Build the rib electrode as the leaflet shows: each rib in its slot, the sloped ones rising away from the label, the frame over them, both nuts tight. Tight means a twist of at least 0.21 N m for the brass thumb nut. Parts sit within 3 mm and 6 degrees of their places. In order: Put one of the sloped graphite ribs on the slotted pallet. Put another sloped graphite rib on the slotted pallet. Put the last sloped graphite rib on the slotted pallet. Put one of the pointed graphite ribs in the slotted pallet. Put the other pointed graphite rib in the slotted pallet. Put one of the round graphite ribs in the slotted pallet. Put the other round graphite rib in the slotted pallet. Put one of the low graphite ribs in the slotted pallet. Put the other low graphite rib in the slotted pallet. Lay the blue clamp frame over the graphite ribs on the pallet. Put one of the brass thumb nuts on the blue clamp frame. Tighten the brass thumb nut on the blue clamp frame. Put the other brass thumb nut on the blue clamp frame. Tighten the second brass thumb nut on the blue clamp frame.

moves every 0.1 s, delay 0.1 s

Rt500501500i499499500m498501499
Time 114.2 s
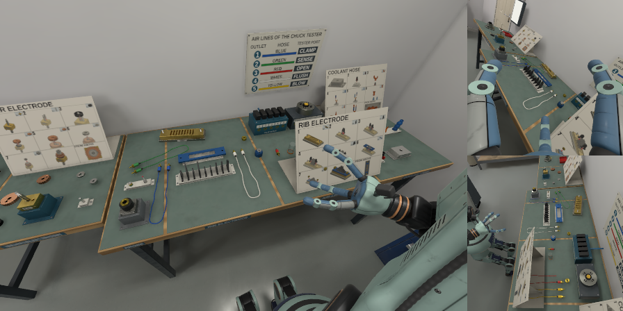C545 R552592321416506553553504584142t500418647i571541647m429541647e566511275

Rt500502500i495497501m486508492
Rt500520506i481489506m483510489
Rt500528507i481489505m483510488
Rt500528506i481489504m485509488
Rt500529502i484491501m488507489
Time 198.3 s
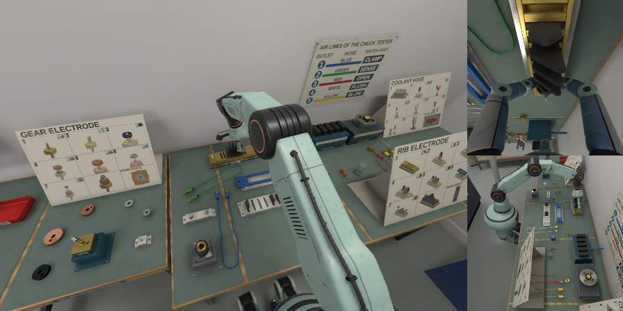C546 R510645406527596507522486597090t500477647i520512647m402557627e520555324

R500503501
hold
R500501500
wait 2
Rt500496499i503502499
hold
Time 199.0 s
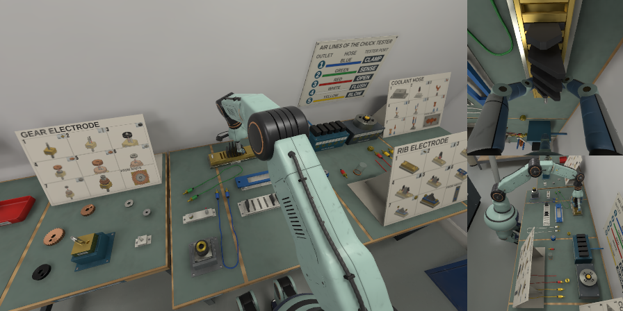C545 R510646406528596507522486597091t500477647i521512647m402557627e520557325

Rt500496499
Rt500495499i504502500
Rt500493500i505503501
Ri504502501
Rt500497501
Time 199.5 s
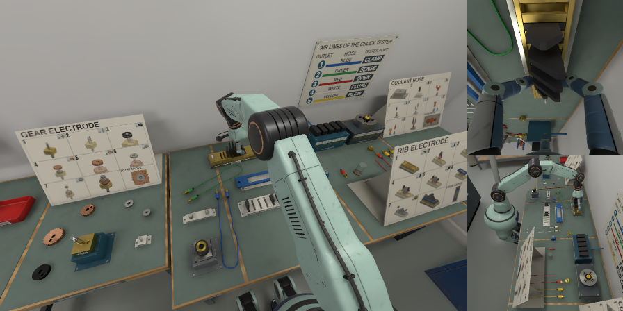C545 R510646406528596507522486597101t500469646i526515647m402557627e520557325

Ri501500500
hold
Rt500501500
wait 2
R500490500
R500480500
R500470498501500501500
R500465494503500501500
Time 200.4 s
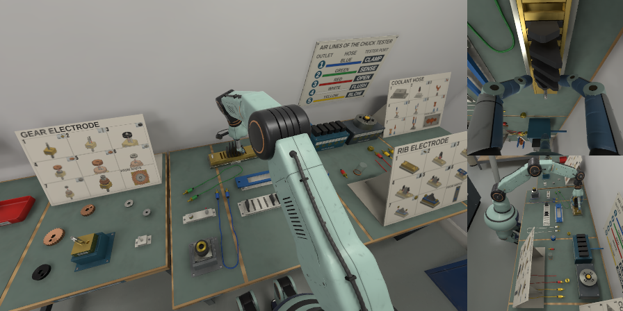C545 R510640406528596507522486597102t500468647i528516647m402557627e521553323

R501469483509500503500
R502479470515500505500
R503488457519500506500
R503496450520501506500
R503501446519501507500
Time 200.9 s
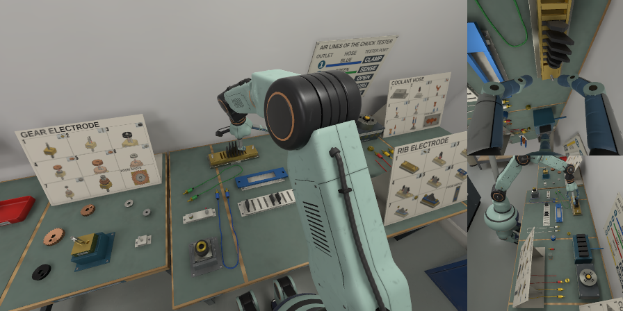C545 R511628394521594528523467592102t500468647i528516647m402557627e525530305

R502502443516500507500
R502501442506499505500
R503501445495500501500
R504501448486501498500
R504502449480501496500
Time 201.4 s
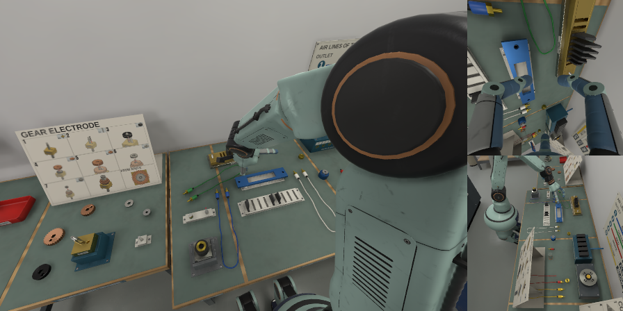C545 R512628362514589543527454585102t500468647i528516647m402557627e534512278

R503503450478500495500
R502507453478500494500
R501518462481501495500
R501530473485501496500
R500536485
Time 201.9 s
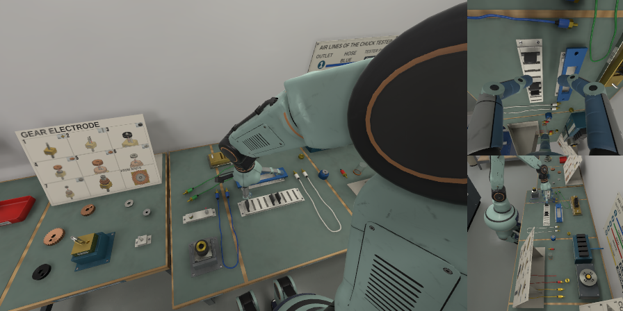C545 R514632338521597514525481595102t500468647i528516647m402557627e533511277

R500536494497500499500
R500529497
R500521499
R500511500
hold
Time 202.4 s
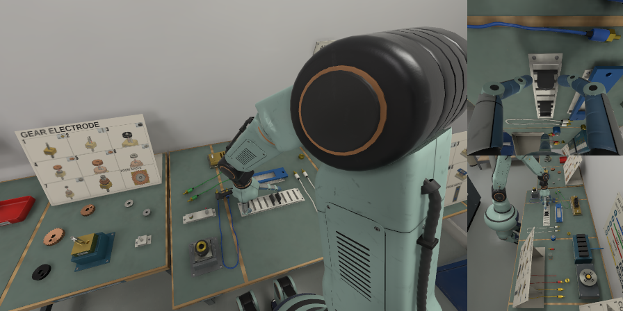C546 R514648334524597506525488596102t500468647i528516647m402557627e527517287

hold
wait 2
Rt500506500i497498501
hold
Rt500506500i496498500
Rt500505500i495497500
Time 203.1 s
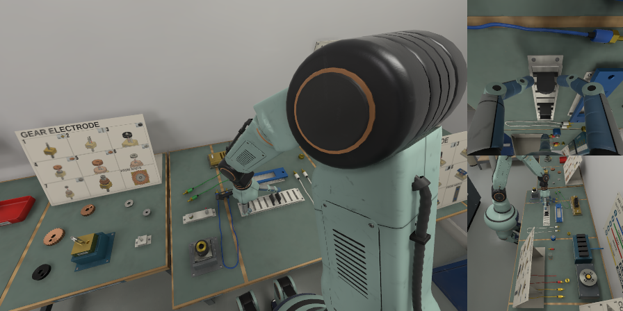C545 R514649334524597506525488596098t500472647i526515648m402557627e527518288

Ri495497499
Ri495497499
Ri494497499
Rt500503499
Rt500504498i494496498
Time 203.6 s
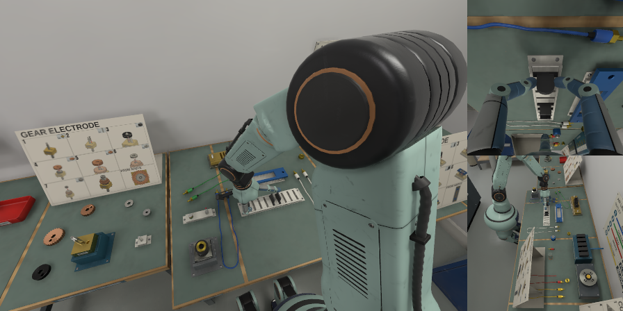C545 R514649334524597506525488596092t500476647i521513647m402557627e527518288

Rt500505497i494495497
Rt500506497i494494497
Ri495493497
R500499500
R500494500
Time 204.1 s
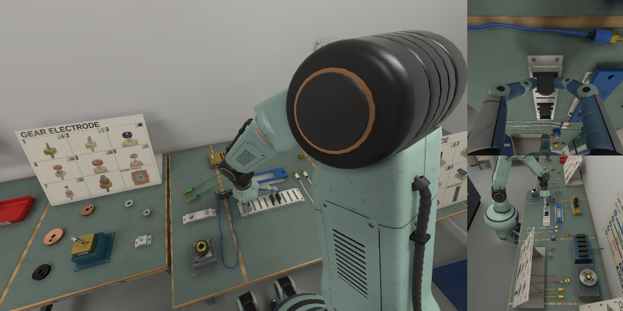C545 R514649334524597507525487596090t500477646i520512647m402557627e527518288

R500487500
R500480500
R500473500
R500465501
R499462502501500500500
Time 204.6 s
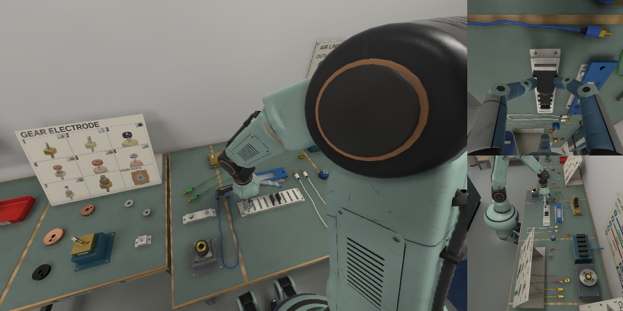C546 R514641334524597507525487596090t500477646i520512647m402557627e530514282

R497465508507500502500
R495473515513500504500
R493484524518500506500
R491492532522499506500
R488497538522499506500
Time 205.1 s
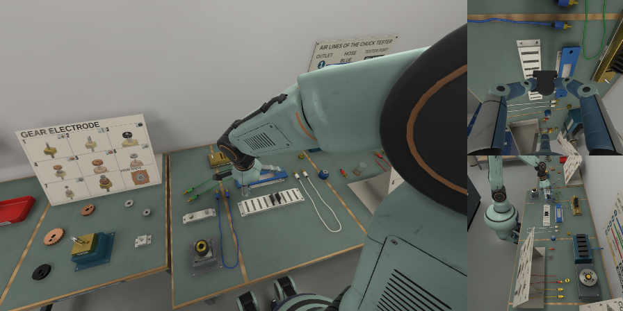C545 R511625343517595528526468591090t500477646i520512647m402557627e537509271

R486500541519499506500
R485501544509498502500
R486500545499498497500
R487500546494499495500
R488501541492499495500
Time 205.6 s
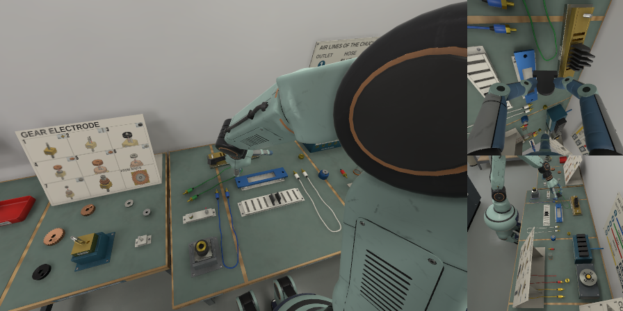C545 R504624367514589543525455586090t500477646i520512647m402557627e529515284

R491501530494499496500
R494500519496499498500
R497499509
hold
R500500500501500500500
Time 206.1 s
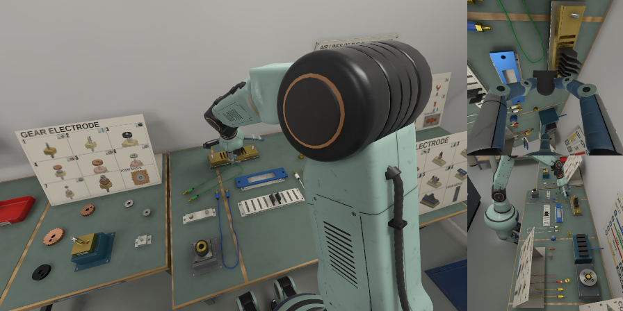C546 R500624378518592535521462590090t500477646i520512647m402557627e525521292

hold
hold
R496500508499500500500
R490500517497500499500
R485501527495500497500
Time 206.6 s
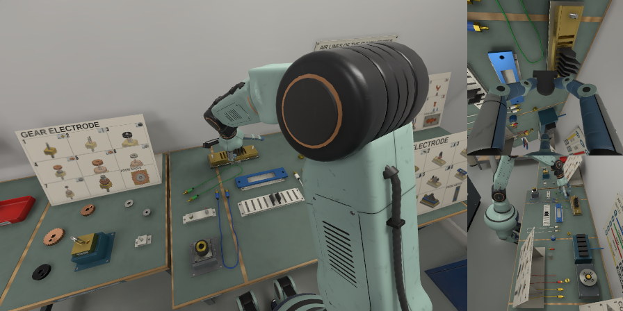C545 R499624380518592535521461590090t500477646i520512647m402557627e525521293

R481500533494499497500
R481502532494499498500
R485506527496500498500
R489514520497500498500
R493523512
